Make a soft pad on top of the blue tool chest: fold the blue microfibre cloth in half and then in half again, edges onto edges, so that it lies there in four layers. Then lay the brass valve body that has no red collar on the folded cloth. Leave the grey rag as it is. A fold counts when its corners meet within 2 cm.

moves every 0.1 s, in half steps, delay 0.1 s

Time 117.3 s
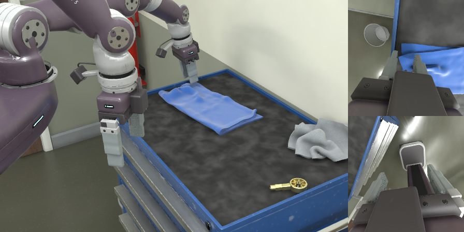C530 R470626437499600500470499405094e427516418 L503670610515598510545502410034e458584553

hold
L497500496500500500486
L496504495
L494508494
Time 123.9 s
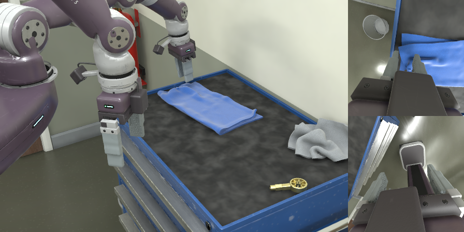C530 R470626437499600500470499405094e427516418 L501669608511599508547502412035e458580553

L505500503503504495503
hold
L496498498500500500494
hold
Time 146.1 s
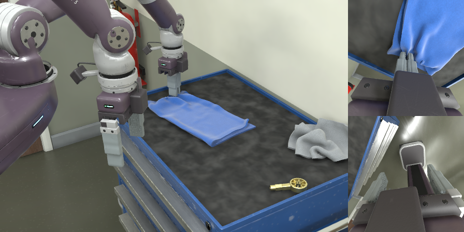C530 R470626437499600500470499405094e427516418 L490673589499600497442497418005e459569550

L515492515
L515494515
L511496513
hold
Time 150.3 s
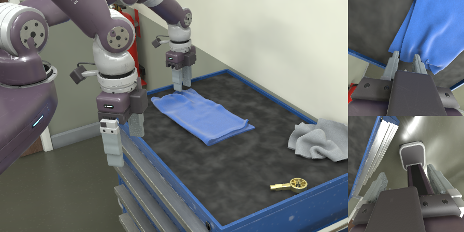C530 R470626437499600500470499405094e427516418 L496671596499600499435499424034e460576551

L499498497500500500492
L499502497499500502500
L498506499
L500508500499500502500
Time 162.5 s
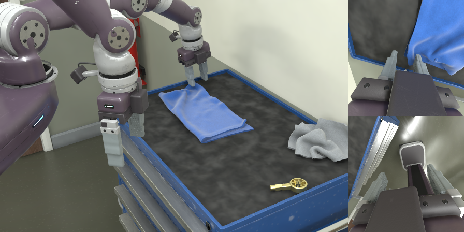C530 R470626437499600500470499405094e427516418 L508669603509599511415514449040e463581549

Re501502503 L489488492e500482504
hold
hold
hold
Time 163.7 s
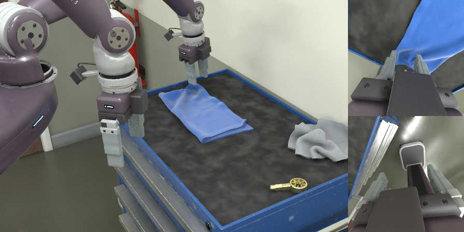C530 R470626437499600500470499405094e427516418 L510662588506599510433512426043e467562543

L515494440496462500500
L516494441496464500500
L516494438496464500500
L515496440496464500500
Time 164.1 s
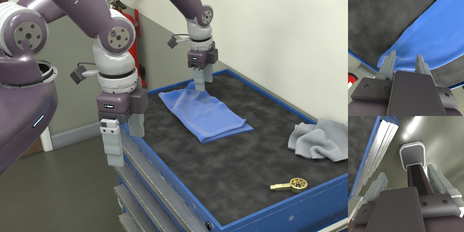C530 R470626437499600500470499405094e427516418 L514661575504600509457510410047e471558537

L516498441496464500505
L516498441496464500500
L515500440494462499500
L514502441494462499497
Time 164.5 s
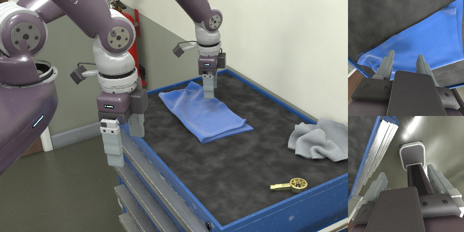C530 R470626437499600500470499405094e427516418 L518661563502600507483507402052e475556530

L515502442496464500500
L516504441496464500500
L515506440496464500500
L514514441496464500500
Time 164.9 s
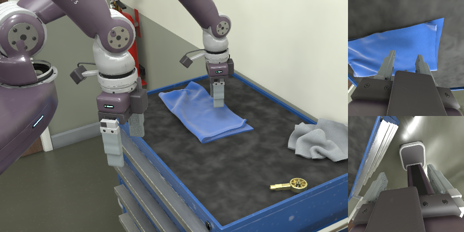C530 R470626437499600500470499405094e427516418 L522662550501600504511504401049e478556524

L515524442496464500500
L513534448496468500500
L509538455496472500500
L504526472498484499500
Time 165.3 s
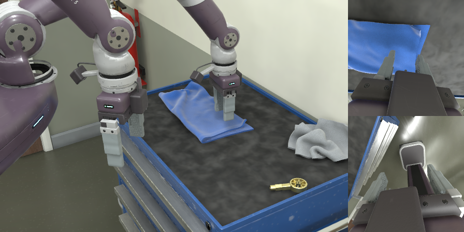C530 R470626437499600500470499405094e427516418 L525667538499600501536501407049e482559519

hold
hold
hold
L513496509498500499496
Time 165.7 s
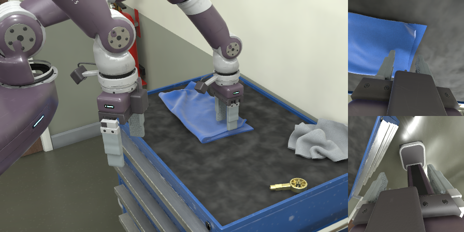C530 R470626437499600500470499405094e427516418 L526671535499600500543501410049e483562517

L531496519498502499493
L539496524500504500500
L543498526501504498495
L540504522
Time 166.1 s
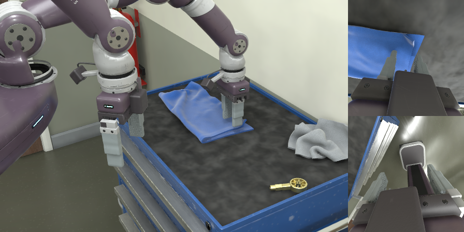C530 R470626437499600500470499405094e427516418 L532671538500600500542500409042e484567518

L535512519501502498497
L521520511
L509522505501500498486
L501514503
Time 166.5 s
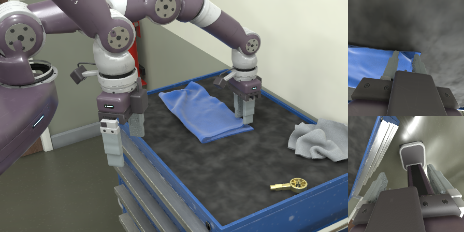C530 R470626437499600500470499405094e427516418 L540673543500600500540500408034e485580520

L496502503501500498490
L495498502501500498490
L495498502500500500497
hold
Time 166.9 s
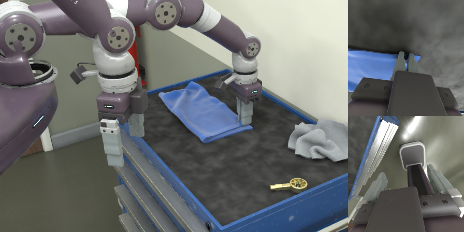C530 R470626437499600500470499405094e427516418 L540675543500600500540500409010e485582520

hold
hold
L496498498500500500495
hold
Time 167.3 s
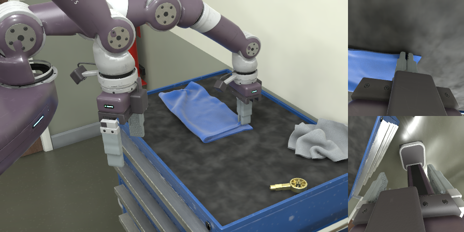C530 R470626437499600500470499405094e427516418 L540676544500600500540500409005e485583520

L497498501
hold
hold
L496498498
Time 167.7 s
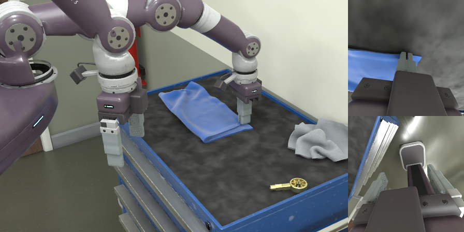C530 R470626437499600500470499405094e427516418 L540675544500600500540500409003e485583520

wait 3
L496496498
L498490495502500496500
L501484489
L502484483
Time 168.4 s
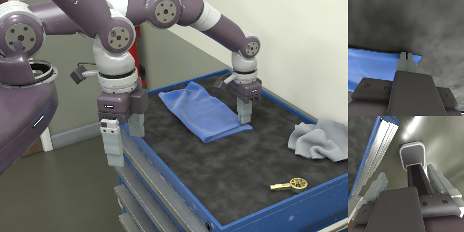C530 R470626437499600500470499405094e427516418 L540675543501600501540500409003e485581520

L502490480499500497500
L502502483
L503508486
hold
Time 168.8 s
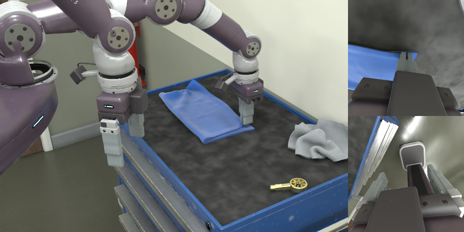C530 R470626437499600500470499405094e427516418 L541674540502600500540499409003e486579518

L497500496
L496498498
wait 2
L496500500
L496502503500500500521
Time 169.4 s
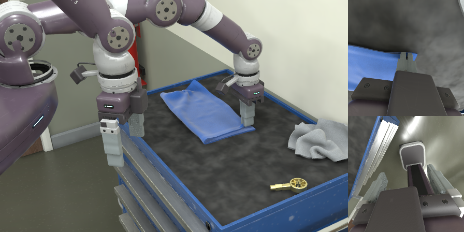C530 R470626437499600500470499405094e427516418 L542675539502600500540499409003e486580518

L499500497
L502496488500500500513
L500490487
L499484490500500500506
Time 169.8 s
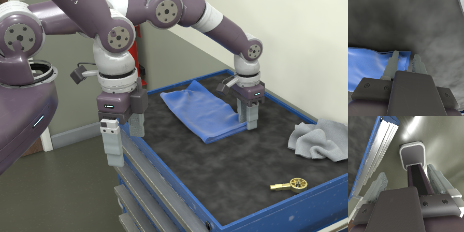C530 R470626437499600500470499405094e427516418 L542675539502600500540499409034e486581517

L486478492
L466476491500502504505
L450480487
L441490479501500503504
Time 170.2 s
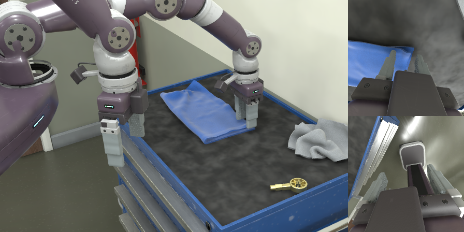C530 R470626437499600500470499405094e427516418 L539672537501600500540500408045e486574517

L442496477
L449500481
L466500488
hold
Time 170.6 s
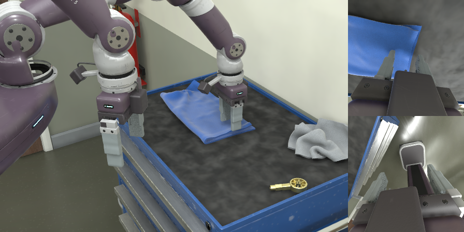C530 R470626437499600500470499405094e427516418 L528671533500600501540500408049e484563516

hold
hold
L490474522500500500503
L483454548501500498497
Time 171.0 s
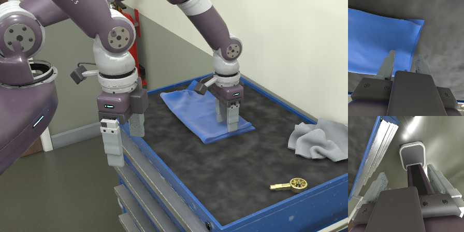C530 R470626437499600500470499405094e427516418 L527671533500600500540500408049e483562516

L478456574504500497500
L473472592504500497497
L471484603505500496500
L470492602505500496500
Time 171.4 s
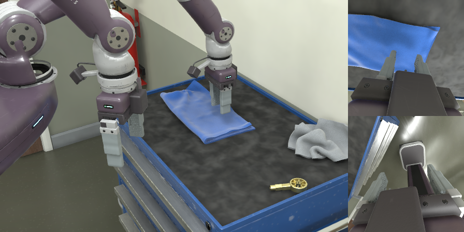C530 R470626437499600500470499405094e427516418 L523664548502600502540501408045e478557524

L470492602506500497500
L470492602506500497500
L470496602506500497500
L470498602506500497500
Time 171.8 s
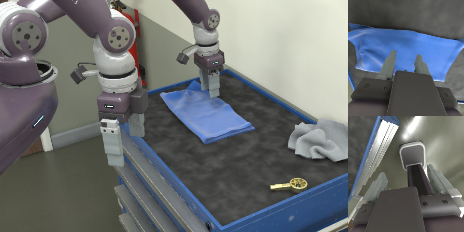C530 R470626437499600500470499405094e427516418 L517662570504600505540503408045e472559535

L469502604505500496500
L470504602505500496500
L474510590506500497500
L478516574506500497500
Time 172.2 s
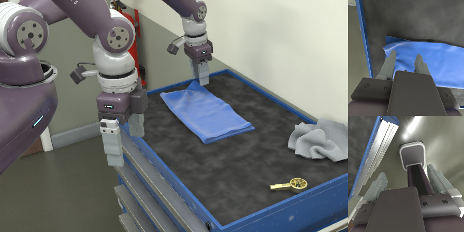C530 R470626437499600500470499405094e427516418 L510663592507599508540504408045e466568545

L486510542
L492502514
L498498499
hold
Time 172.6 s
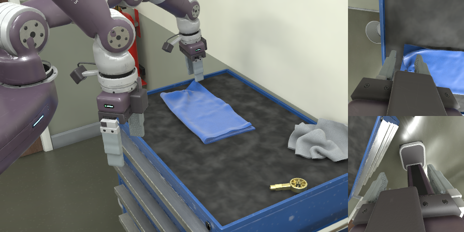C530 R470626437499600500470499405094e427516417 L507665603508599510540506408045e463577550

hold
L496498498502512501500
L496500498504524502500
L497500496504530502500
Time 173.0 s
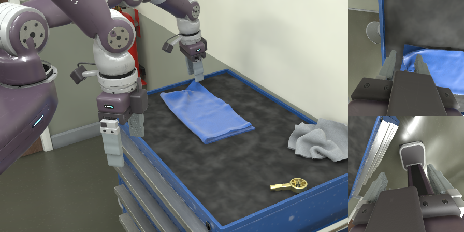C530 R470626437499600500470499405094e427516418 L507665603508599510537507407045e463577549

L496498495504532502500
L496498495504532502500
L495498497503530504500
L495500497503530504500
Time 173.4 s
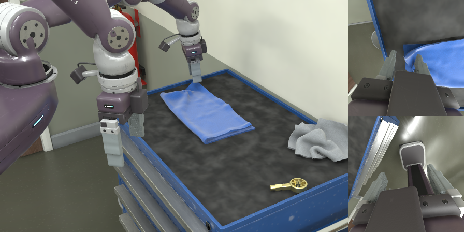C530 R470626437499600500470499405094e427516418 L507666603509599511514510401045e463576549

L496500498504532502500
L497500496504532502500
L496502495504530502504
L496514495504522502500
